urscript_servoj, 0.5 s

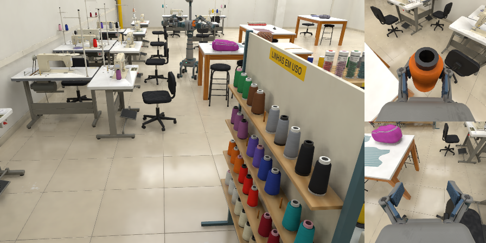R joints 101 64 -58 131 76 -67 44, 478 -169 466, 78 45 -43, 49 -87 0, 96. L joints 90 60 -44 131 74 -73 41, 475 170 465, 78 -46 -42, -51 -86 0, 51. Torso joints 305. Base. Camera 6285 1463 1119, -88 -23 -43, -25 97 1
servoj([1.7708, 1.1164, -1.0135, 2.2835, 1.3206, -1.1670, 0.7687]) # right
rq_move(0) # right
servoj([1.5631, 1.0525, -0.7646, 2.2906, 1.2959, -1.2764, 0.7168]) # left
rq_move(120) # left
set_torso([0.305])
set_base([0.000, 0.000, 0.0000])

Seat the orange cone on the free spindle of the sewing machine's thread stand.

servoj([1.7689, 1.1148, -1.0151, 2.2797, 1.3198, -1.1653, 0.7660]) # right
servoj([1.5625, 1.0503, -0.7663, 2.2862, 1.2956, -1.2763, 0.7141]) # left
rq_move(146) # left
set_base([0.051, -0.001, 0.0000])
